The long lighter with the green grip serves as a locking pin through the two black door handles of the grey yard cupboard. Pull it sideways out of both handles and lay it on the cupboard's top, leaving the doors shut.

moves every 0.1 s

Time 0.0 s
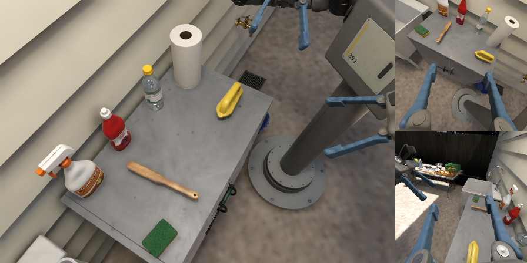C563 R552618375477529407404477516124e543661487 L581640325435573520521492597124e649645252

hold
L498502499501500500500
L494506497502499500500
L487515493505497501500
L479524489508495501500
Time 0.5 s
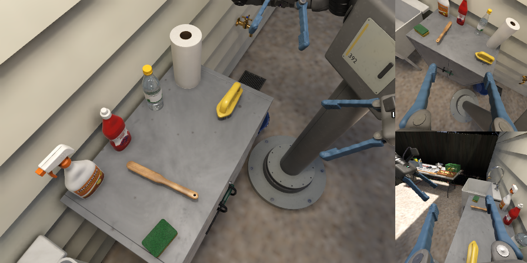C563 R552618375477529407404477516124e543661487 L578643324434572521519489597124e650648252

L473537486511493501500
L470548485514492502500
L472557487516491502500
L476563489516490503500e539562514
L482566492516490503500e542561519
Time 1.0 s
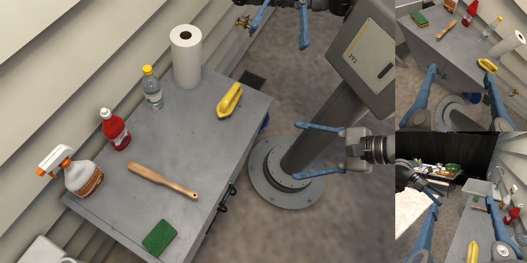C563 R552618375477529407404477516124e543661487 L567664318430566528509468594124e661668255

L487569495516490502500e544560524
L491569497516490502500
L493570500516490502493
L496570501515490502500
L498571503515490502483
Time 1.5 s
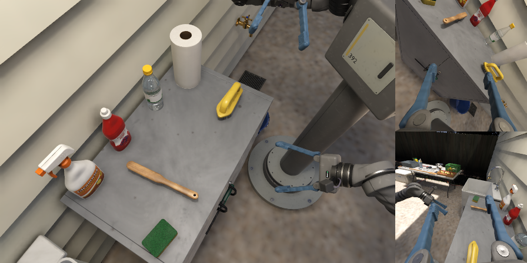C563 R552618375477529407404477516124e543661487 L563693318424556533498447585124e679692266

L499570504515490502500
L500570505516490502473
L501570505516490502500
L502570506516490502489
L502570506515490502500
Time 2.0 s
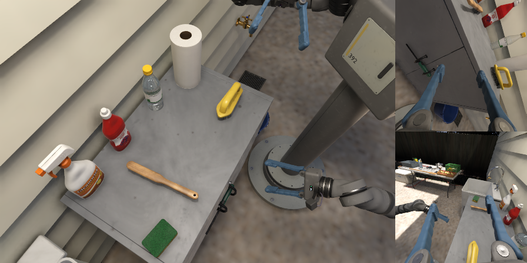C563 R552618375477529407404477516124e543661487 L563722320418546534489429569086e696709287

L503570506515490502490
L504570506515491501500
L504570506515491501490
L504570507515491501500
L504570507515490502490
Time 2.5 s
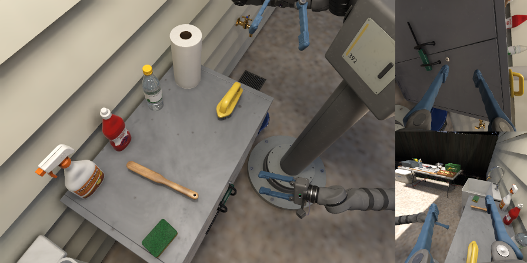C563 R552618375477529407404477517124e543661487 L564751323413536533484415550061e703717305

L505570506515490502500e498514535
L505570505515490501487e492518545
L504570505515491501500e483522555
L502570506516490501500
L499569507517490502500
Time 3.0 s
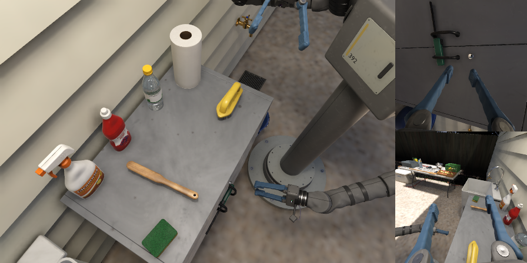C563 R552618375477529407404477517124e543661487 L565781325408527529481406527043e699725324

L496568509518489502500
L493561510517489502500
L489550512516489501500
L488536511514491501500
L489523509510494500500
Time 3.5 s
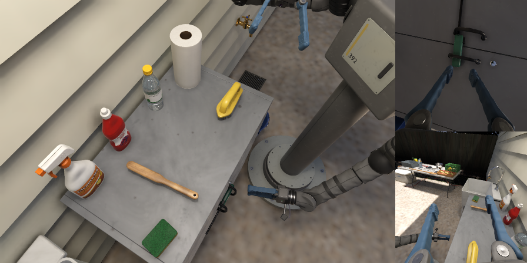C563 R552618375477529407404477517124e543660487 L561802329404517521483402501043e679730339

L493513505506496499500
L496506502503498499500
hold
hold
hold
hold
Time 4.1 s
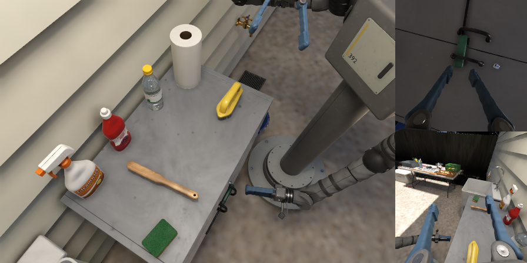C563 R552618375477529407404477517124e543661487 L560804330403517519482402497043e674730340

L498502501
L494503502
L487506503
L480509505
L472510506
